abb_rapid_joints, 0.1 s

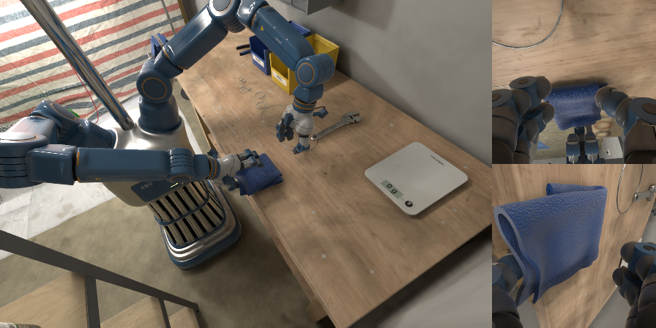R joints -11 67 36 94 -44 13 -22, 427 288 52, 5 73 -68, 4 68 74, 82, tips 0 -53 116, 15 53 118, -15 52 118. L joints 70 38 54 83 146 -73 -17, 430 450 94, 2 -30 -95, 100 -6 4, 40, tips 0 32 116, 15 -30 117, -15 -31 117. Torso joints 160. Camera 825 170 642, -58 18 -80, 47 87 -14
T_ROB_R: MoveAbsJ [-10.7,66.6,36.3,93.8,-44.5,13.3,-21.6], vmax, fine, tool0;
T_ROB_R: g_MoveTo 82.1;
T_ROB_R: Set_thumb [0.0,-52.6,116.0];
T_ROB_R: Set_index [14.9,52.6,117.7];
T_ROB_R: Set_middle [-15.2,51.5,117.7];
T_ROB_L: MoveAbsJ [69.7,38.1,53.8,82.5,146.4,-73.3,-17.2], vmax, fine, tool0;
T_ROB_L: g_MoveTo 39.9;
T_ROB_L: Set_thumb [0.0,32.0,116.0];
T_ROB_L: Set_index [15.0,-30.0,117.0];
T_ROB_L: Set_middle [-15.3,-31.0,117.2];
Set_torso [160.4];

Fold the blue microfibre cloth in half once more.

T_ROB_R: MoveAbsJ [-12.6,65.9,35.3,92.6,-44.0,15.8,-20.7], vmax, fine, tool0;
T_ROB_R: g_MoveTo 61.7;
T_ROB_R: Set_thumb [0.0,-40.6,116.0];
T_ROB_R: Set_index [14.9,41.5,117.7];
T_ROB_R: Set_middle [-15.2,40.5,117.7];
T_ROB_L: g_MoveTo 40.5;
T_ROB_L: Set_thumb [0.0,32.6,116.1];
T_ROB_L: Set_index [15.0,-30.2,116.9];
T_ROB_L: Set_middle [-14.6,-30.5,117.4];
